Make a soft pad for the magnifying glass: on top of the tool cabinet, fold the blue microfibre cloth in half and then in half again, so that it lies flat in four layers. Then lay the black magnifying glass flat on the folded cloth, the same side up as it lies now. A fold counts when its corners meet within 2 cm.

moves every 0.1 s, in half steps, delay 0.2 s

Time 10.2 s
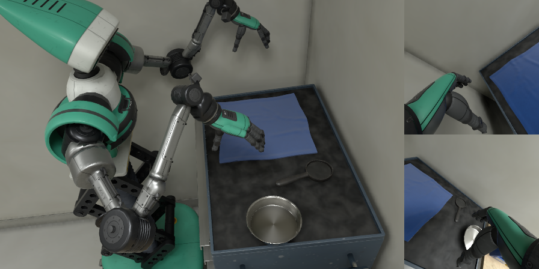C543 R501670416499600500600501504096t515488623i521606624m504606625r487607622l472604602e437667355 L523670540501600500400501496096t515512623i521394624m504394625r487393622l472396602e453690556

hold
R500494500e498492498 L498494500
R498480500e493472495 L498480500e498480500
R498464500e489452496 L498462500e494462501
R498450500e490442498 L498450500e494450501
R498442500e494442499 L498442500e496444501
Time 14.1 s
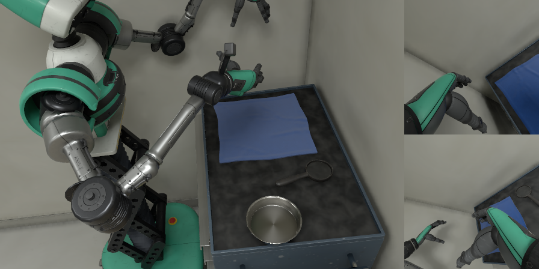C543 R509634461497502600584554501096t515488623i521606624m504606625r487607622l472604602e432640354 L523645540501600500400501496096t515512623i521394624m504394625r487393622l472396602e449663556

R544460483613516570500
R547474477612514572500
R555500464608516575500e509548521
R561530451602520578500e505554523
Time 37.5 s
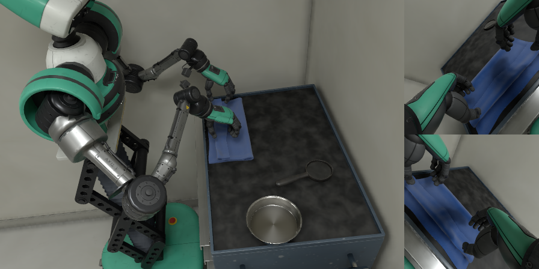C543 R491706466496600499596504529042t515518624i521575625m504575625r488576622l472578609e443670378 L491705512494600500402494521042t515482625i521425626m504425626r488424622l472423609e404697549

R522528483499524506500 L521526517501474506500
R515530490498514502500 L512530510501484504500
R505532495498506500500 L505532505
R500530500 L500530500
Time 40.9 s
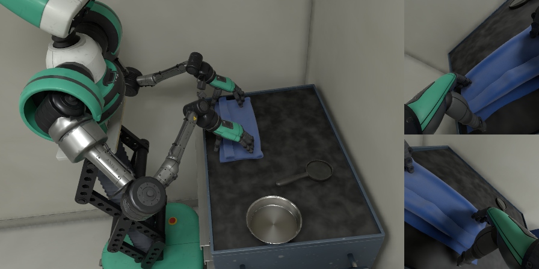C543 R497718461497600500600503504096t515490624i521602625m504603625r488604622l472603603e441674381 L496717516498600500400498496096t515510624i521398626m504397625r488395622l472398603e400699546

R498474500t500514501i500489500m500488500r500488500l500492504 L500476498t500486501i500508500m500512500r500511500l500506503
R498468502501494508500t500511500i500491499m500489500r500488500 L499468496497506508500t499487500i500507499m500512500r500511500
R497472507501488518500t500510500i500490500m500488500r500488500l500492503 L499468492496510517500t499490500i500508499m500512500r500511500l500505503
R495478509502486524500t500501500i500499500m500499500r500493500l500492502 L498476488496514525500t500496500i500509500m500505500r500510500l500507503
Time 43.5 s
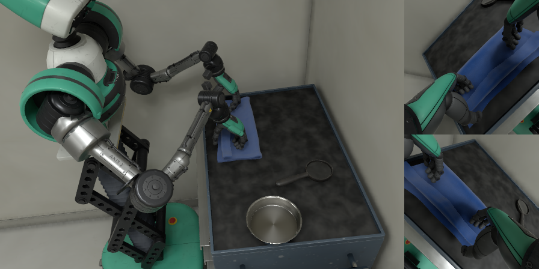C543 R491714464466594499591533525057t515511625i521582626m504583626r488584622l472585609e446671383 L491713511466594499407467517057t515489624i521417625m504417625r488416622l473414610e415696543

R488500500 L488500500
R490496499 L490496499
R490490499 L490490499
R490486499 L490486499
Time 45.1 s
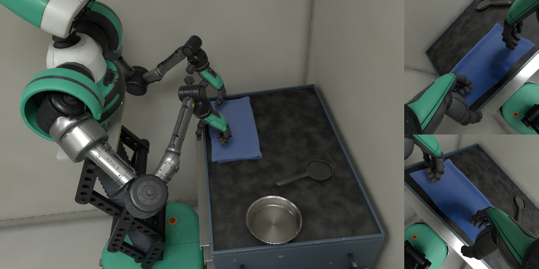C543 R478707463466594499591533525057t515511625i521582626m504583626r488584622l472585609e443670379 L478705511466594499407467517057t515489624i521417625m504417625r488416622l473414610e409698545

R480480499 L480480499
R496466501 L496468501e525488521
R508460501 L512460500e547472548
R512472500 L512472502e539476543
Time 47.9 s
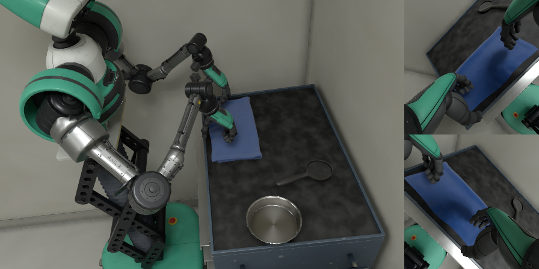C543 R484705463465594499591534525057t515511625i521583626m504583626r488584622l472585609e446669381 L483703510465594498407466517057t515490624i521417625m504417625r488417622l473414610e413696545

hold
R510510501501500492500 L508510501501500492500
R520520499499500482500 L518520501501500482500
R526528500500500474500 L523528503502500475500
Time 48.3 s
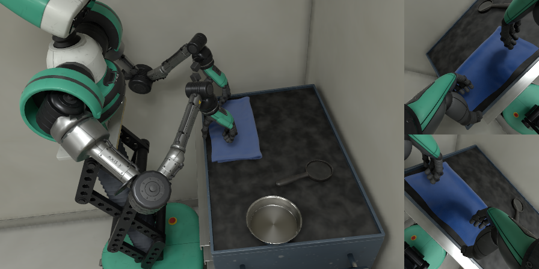C543 R484705464466594499591533525057t515511625i521583626m504583626r488584622l472585609e446669381 L483704510466594498407467517057t515490624i521417625m504417625r488417622l473414610e413696545

R529532502502500471500 L525532504502500473500
R526534500501500478500 L523532503501500478500
R522530499500500486500 L518530501500500484500
R514526500501500492500 L512526500501500492500
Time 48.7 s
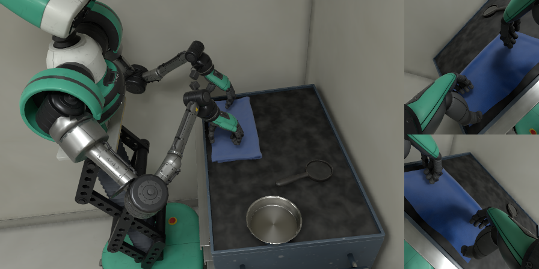C543 R490711464483599499595517525057t515511625i521583626m504583626r488584622l472585609e443671380 L489710511482598500403482517057t515490624i521417625m504417625r488417622l473414610e407697547

R510522501 L508522501
R510512501 L508512501
R512504500 L510504501
R516498500 L512500500
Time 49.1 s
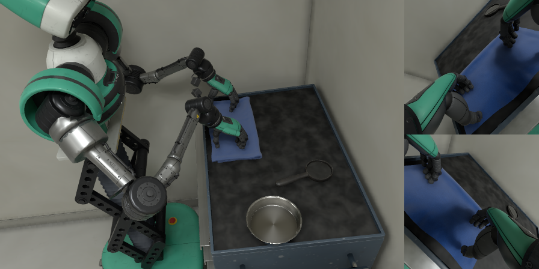C543 R494716464488599499596512525057t515511625i521583626m504583626r488584622l472585609e442672380 L491715511487599500402487517057t515490624i521417625m504417625r488417622l473414610e404698548

R518498499 L512500500
R516500502 L512500500
R512500502 L510498501
R508500501
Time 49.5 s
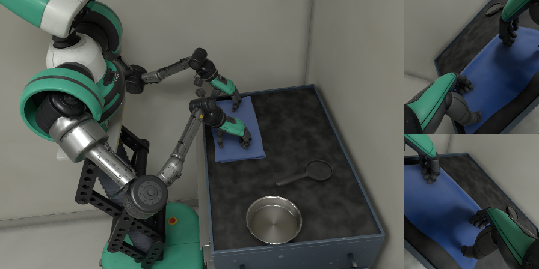C543 R497716464488599499596512525057t515511625i521583626m504583626r488584622l472585609e442672381 L494715511487599500402487517057t515490624i521417625m504418625r488417622l473414610e405697548

hold
L500500500
hold
hold
R504500499 L504500501
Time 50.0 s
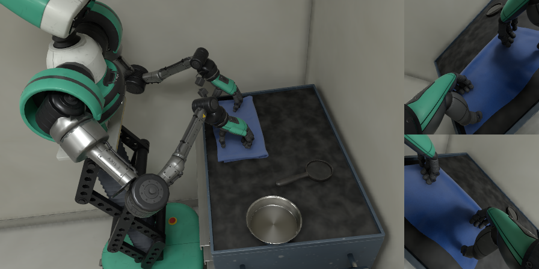C543 R499717464488599499596512525057t515511625i521583626m504583626r488584622l472585609e443672381 L495715511487599500402488517057t515490624i521417625m504418625r488417622l473414610e407697548

R508500501 L510500501
R512498500 L512500500
R512498500 L512498500
R508490499 L508490501
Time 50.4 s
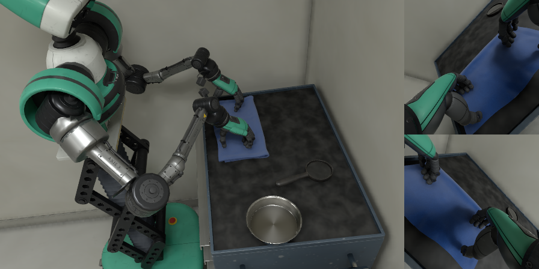C543 R500717464488599499596512525057t515511625i521583626m504583626r488584622l472585609e443672382 L496715511487599500402487517057t515490624i521417625m504418625r488417622l473414610e407697547

R502482500 L502482500
R500486500 L500486500
R500494500 L500494500
hold
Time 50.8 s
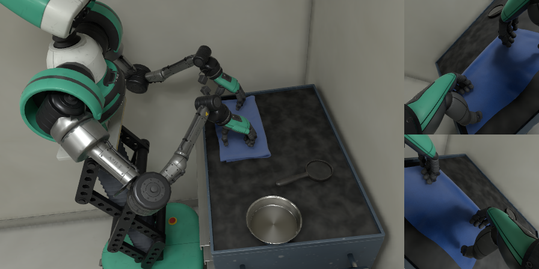C543 R501714464488599499596512525057t515511625i521583626m504583626r488584622l472585609e444672382 L498713511487599500402488517057t515490624i521417625m504418625r488417622l473414610e409697547

hold
Le497504492
Le494508475
Le492512461
Le492512459
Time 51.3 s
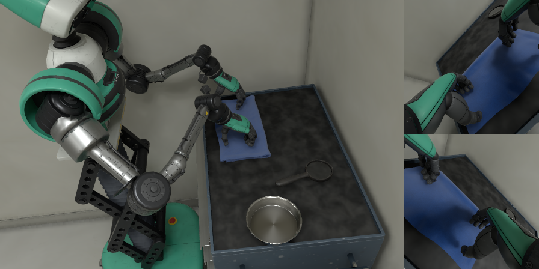C543 R501714464488599499596512525057t515511625i521583626m504583626r488584622l472585609e444672382 L498713512487599500402488517057t515490624i521417625m504418625r488417622l473414610e410697546

hold
hold
hold
R496490499499502496500t500503500i500496500m500496500r500496500l500495500 L496490503499498496500t500496500i500504500m500504500r500504500l500502500
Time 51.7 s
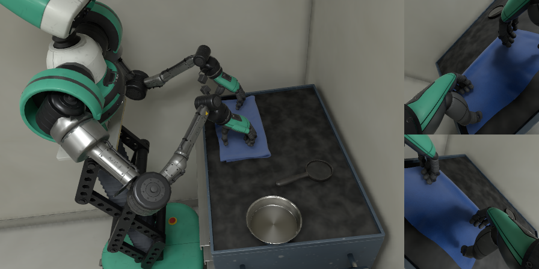C543 R501714464488599499596512525057t515511625i521583626m504583626r488584622l472585609e444672382 L498713511487599500402488517057t515490624i521417625m504418625r488417622l473414610e408699539

R489482496501506492500t500509500i500491500m500495500r500491500l500494500 L489482506499496492500t500491500i500509500m500505500r500509500l500508500e484500516
R478488487500510484500t500510500i500495500m500495500r500495500l500494500 L477488511500492484500t500490500i500507500m500505500r500505500l500510500
R467498483501514478500t500504500i500495500m500494500r500495500l500494500 L468498517500486476500t500496500i500505500m500505500r500505500l500503499
R461504480502514473500i500499500m500499500r500496500 L463502522500484472500t500497500i500504500m500505500r500504500l500503499
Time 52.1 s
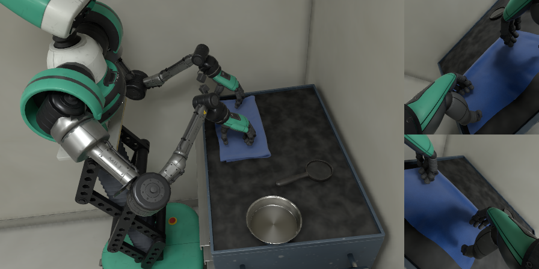C543 R500712464491600500597509523050t515514625i521578626m504579626r488579622l472581609e444671381 L497711512490600499402490515050t515486625i521421625m504421625r488421622l473418610e407699541

R459504482502516471500t500504499i500495499m500498499e465506471 L463502522500484472500t500497500m500501500l500502500
R461504482502516471500t500502500i500498500m500497500e466508477 L465504521502484473500t500499500m500502500
R465504483502514473500t500503500i500498500m500498500e465512483 L466506519502486473500t500497500i500502500m500502500
R474512486501510482500t501508499i500496500m500497500e472512490 L476514514501490480500t500500499i501500500m500502500
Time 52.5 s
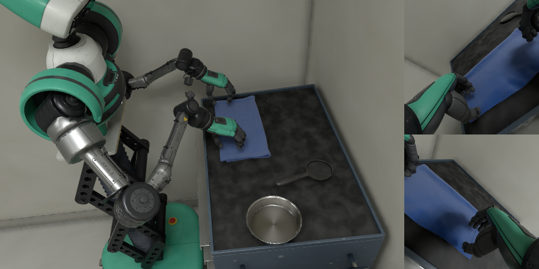C543 R493712460509600501599491513040t515519625i521574625m504576625r488574622l472575609e437673375 L491711516509600499401509505038t515480625i521427625m504426625r488427622l473424609e389700544

R485518492501506490500t500499500i501500500m500499500e483508496 L485518508500494488500t500501500i500499500
R493522497499504496500t500498500 L494522503t500501500i500499500
R500522500 L498522500
R500514500i500501500 L500514500
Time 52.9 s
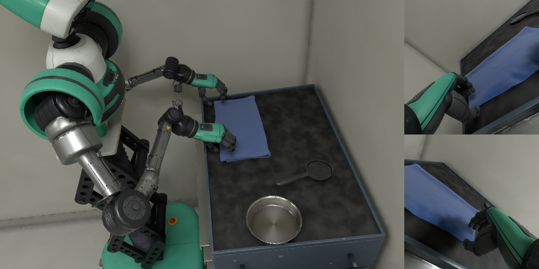C543 R488714457524597501597476505031t516525624i521570625m504572625r488573622l472575609e431675372 L486713519524597501403524497036t515478624i521428625m504428625r488427622l473425609e374698544

hold
R500500500
hold
hold
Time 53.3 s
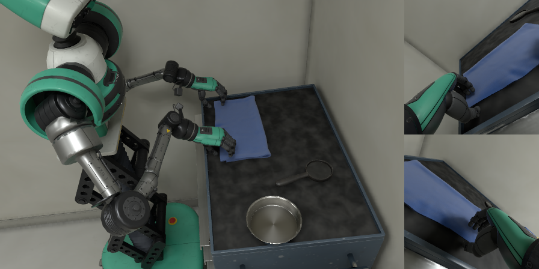C543 R488717457524597501597476504035t515522624i521572625m504572625r488573622l472575609e430676372 L486716520524597501403524496036t515479624i521428625m504428625r488427622l473425609e372697544

hold
R500504500 L506504501
R500508500 L510508501
R504508499 L510508501
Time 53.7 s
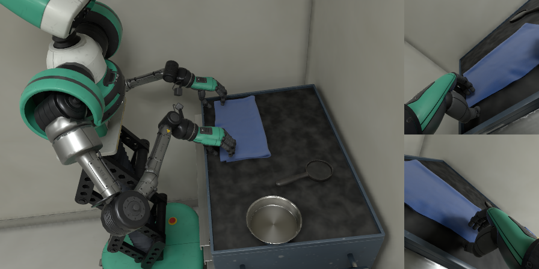C543 R488717457524597501597476504036t515522624i521572625m504572625r488573622l472575609e430676372 L486716520524597501403524496036t515479624i521428625m504428625r488427622l473425609e372697544

R508506499t500499500 L510506501
R512504500 L510506501
R514504500 L512504500500498502500
R516502500499500508500 L514502502499498510500
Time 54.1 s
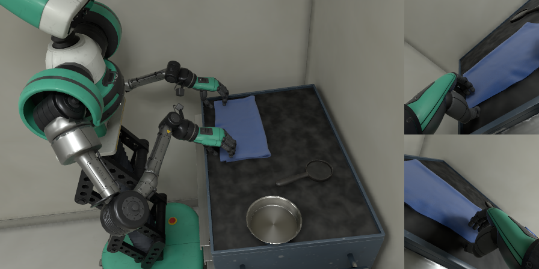C543 R488718457524597501597476504036t515521624i521572625m504572625r488573622l472575609e430676373 L488717520524597501403524497037t515480624i521428625m504428625r488427622l473425609e374698544

R514498500499500518500 L516498502499500518500
R516494500500500524500 L516494502500500524500
R516490502500500528500 L516490500500500526500
R514492502498500529500 L516490500498500529500
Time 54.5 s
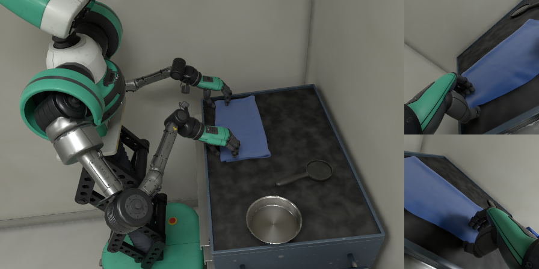C543 R491718457515599500599485504037t515521624i521572625m504572625r488573622l472575609e432676374 L490717520515599501401515496036t515479624i521428625m504428625r488427622l473425609e380699543

R514492502500500526500 L514492500498500527500
R508494501500500516500 L508494501498500516500
R504496499
Re506494499
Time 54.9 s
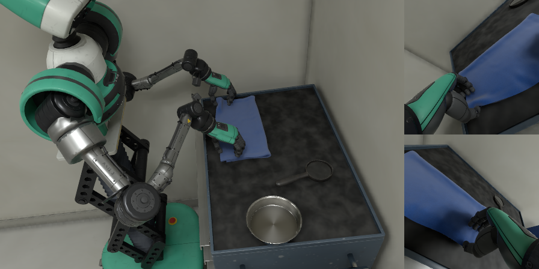C543 R494716457496600500600504504036t515521624i521572625m504572625r488573622l472575609e437675377 L492715520496600500400496496036t515479624i521428625m504428625r488427622l473425609e395700541

R498500500500500500500
L500500500
hold
hold
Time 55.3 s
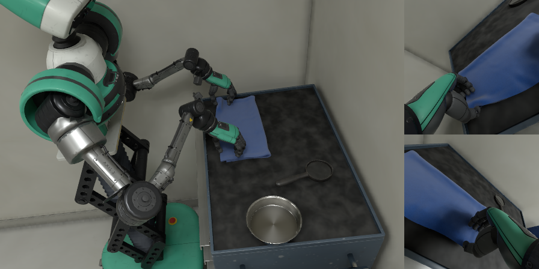C543 R493716457495600500600505505036t515521624i521572625m504572625r488573622l472575609e438674377 L492715520495600500400495496036t515479624i521428625m504428625r488427622l473425609e397701541

hold
hold
R498498498500500498500
R488498498500500486500
R478500499500500474500
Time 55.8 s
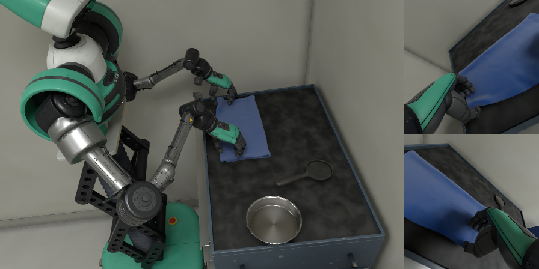C543 R494717457495600500600505505036t515521624i521572625m504572625r488573622l472575609e438674377 L493715520495600500400495496036t515479624i521428625m504428625r488427622l473425609e397701541

R471502498501500467500
R471504498501500467500
R478508499500500474500
R484512500501500480500
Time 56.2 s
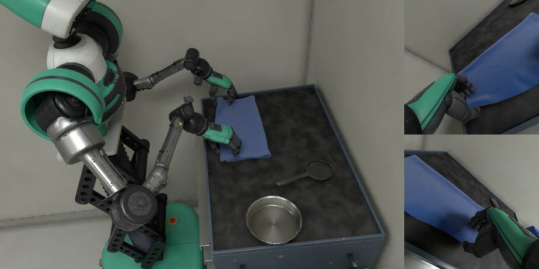C543 R491716457511599500599489505036t515521624i521572625m504572625r488573622l472575609e434675374 L493715520495600500400495496036t515479624i521428625m504428625r488427622l473425609e397701541

R492512501500500488500
R498512500
hold
hold
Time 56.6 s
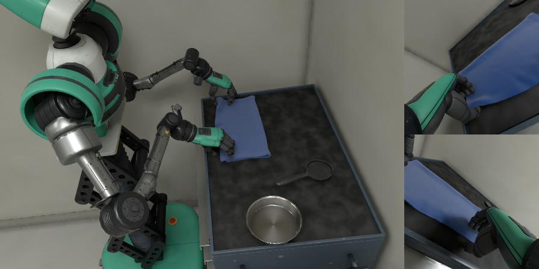C543 R487718457526597501596474504036t515521624i521572625m504572625r488573622l472575609e429677372 L492715520495600500400495496036t515479624i521428625m504428625r488427622l473425609e397701541

Rt501499501
hold
Rt502499501
R508506499t502498501
R512502498
R516502500
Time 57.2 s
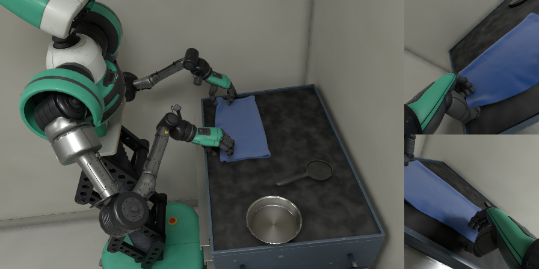C543 R487718457526597501596474504035t514522624i521572625m504572625r488573622l472575609e429677372 L492715520495600500400495496036t515479624i521428625m504428625r488427622l473425609e397701541

R518504499t502500500
R518504499t501501500
R516504500
R516504500
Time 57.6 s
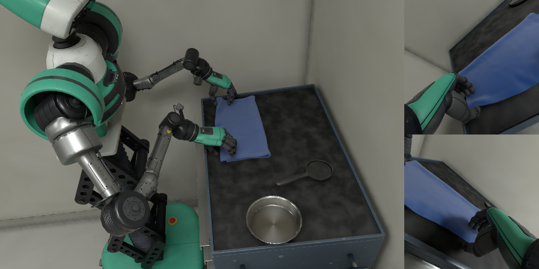C543 R490717457526597501597474504038t515519625i521572625m504572625r488573622l472575609e430676373 L492715520495600500400495496036t515479624i521428625m504428625r488427622l473425609e397701541

R514504500t500502500
Rt500502499
hold
hold
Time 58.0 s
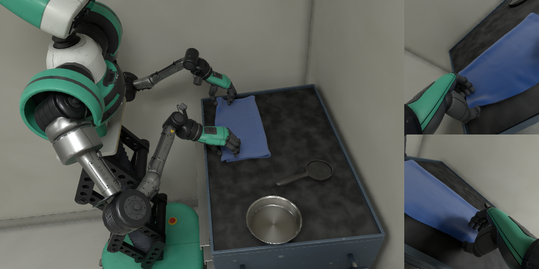C543 R492718457526597501596474504037t516520625i521572625m504572625r488573622l472575609e431676373 L492715520495600500400495496036t515479624i521428625m504428625r488427622l473425609e397701541

R502502500
R502500500t499500500
R504498499
R506496501
R506490501e508492501
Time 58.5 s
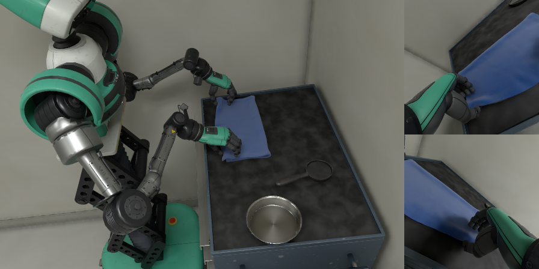C543 R493718457526597501597474504036t516522624i521572625m504572625r488573622l472575609e431676373 L492715520495600500400495496036t515479624i521428625m504428625r488427622l473425609e397701541

R506488501500500502500
R508488501499500510500
R512492500499500520500
R514494500500500526500
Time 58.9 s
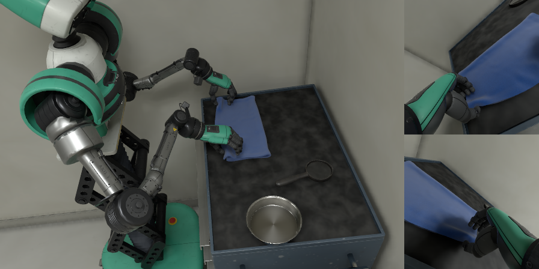C543 R494716457525597501597475504036t515521624i521572625m504572625r488573622l472575609e432675373 L493715520495600500400495496036t515479624i521428625m504428625r488427622l473425609e397700541

R514494500500500528500
R508496501499500520500
hold
hold
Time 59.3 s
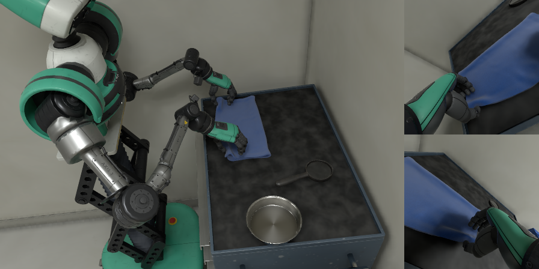C543 R496715457507600500600493504036t515522624i521572625m504572625r488573622l472575609e436674376 L493715520495600500400495496036t515479624i521428625m504428625r488427622l473425609e397700541

hold
hold
R502502500501500504500t500501500i500498500m500498500r500498500l500497500 L502500500t500498500i500502500m500503500r500503500l500501500
R506504501501500508500t500504500i500495500m500495500r500495500l500494500 L506500501t500495500i500505500m500505500r500506500l500504500
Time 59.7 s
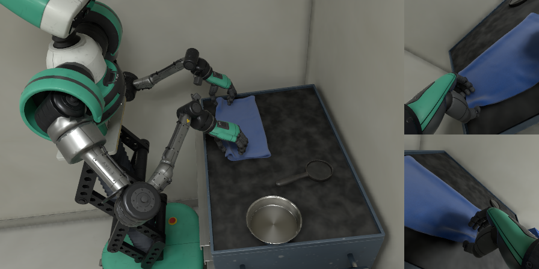C543 R496715457505600500600495504036t515522624i521572625m504572625r488573622l472575609e438674377 L492715520495600500400495496036t515479624i521428625m504428625r488427622l473425609e397700541

R508504501499500508500m500495500r500495500 L506502501i500505500m500505500
R508504501499500508500t500504500i500495500m500495500r500495500l501495500 L506502501t500496500i500505500m500505500r500506500l500504500
R508504501499500510500t500503500i500495500m500495500r500495500l501495500 L506500499t500496500i500505500m500505500r500506500l500505500
R508504499499500510500t500503500i500495500m500495500r500495500l500495500 L506500499t500496500i500505500m500505500r500506500l500505500
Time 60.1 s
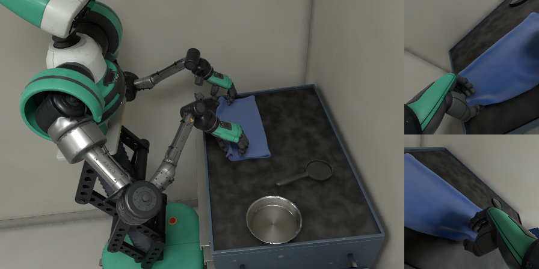C543 R497716457500600500600500504028t515525624i521568625m504567625r488568622l472569609e438674377 L493716520495600500400495496027t515475624i521432625m504433625r488433622l473429609e397700541

R506502499t500503500i500495500m500495500r500495500l500495500 L506500499t500496500i500505500m500505500r500506500l500505500
R506500499t499503500i500495500m500495500r500495500l500495500 L506500501t500496500i500505500m500505500r500506500l500506500
R506500501t499504500i500495500m500495500r500495500l500495500 L506500501t500496500i500506500m500506500r500506500l500506500
R506500501t500504500i500495500m500494500r500495500l500495500 L506500501t500495500i500506500m500506500r500506500l500506500
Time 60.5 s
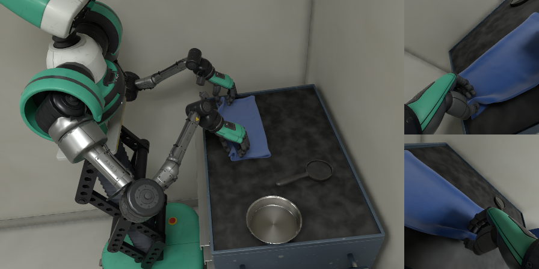C543 R499717457495600499600505504018t516528624i521561625m504561626r488562622l472563609e440673379 L495716520495600500400495496016t515470624i521439626m504439626r488441622l472435609e398700541

R504500501t500504500i500494500m500494500r500495500l500495500 L506498499t500495500i500506500m500506500r500506500l500506500e509498509
R506498499t500504500i500494500m500494500r500495500l500495500 L506498499t500495500i500506500m500506500r500506499l500506500e511496517
R506500499t500504500i500494499m500494499r500495500l500495500 L506500501t500494499i500507499m500506499r500506499l500506500
R506500501t500505500i500493499m500494499r500494500l500495500 L504500501t500493499i500508498m500507499l500506500
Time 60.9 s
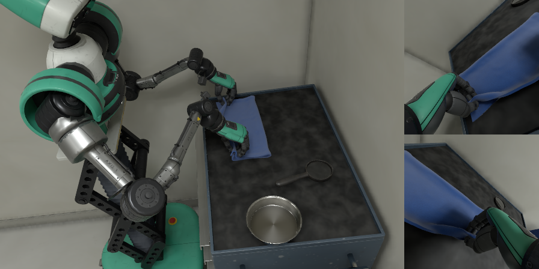C543 R500717458495600499600505505007t515532624i521555626m504554626r488555622l472556609e440673379 L496716520495600500400495496005t515466625i521445626m504446626r488448622l472443610e400700541

Rt500506500r500494500l500495500 Lt500494499i500504499m500502499l500505500
Rt500504499i499498499m500498499 L502500500t500488497i499507498m500504498
Rt500511497i499494498m500496498 Lt501481494i499511496m501506497
Rt501517495i499491497m501494497 Lt501480493
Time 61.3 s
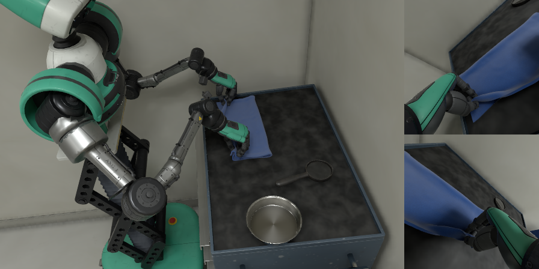C543 R501717458495600499600505505003t515533626i522551626m504551626r488548622l472550609e441673380 L497716520495600500400495496003t515466626i522448626m504449626r488453621l472450610e401700543

Rt501519494i499489496m501493497 Li498511496
hold
Li498511496
hold
hold
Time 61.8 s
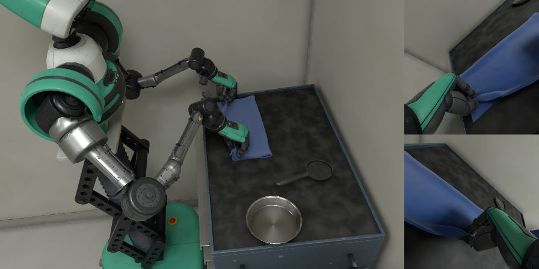C543 R501717458495600499600505505002t515534625i522551626m504550626r488547622l472549609e441674380 L497716520495600500400495496001t515465625i521448626m504449626r488453621l472451610e401700543

R502490500 L502490500
R504478499 L504478501
R508466499501500494500e509486495 L506466501501500496500
R510462501501500490500 L508462501501500490500
R512458500501500492500 L512458500501500492500
R512460502 L514460500
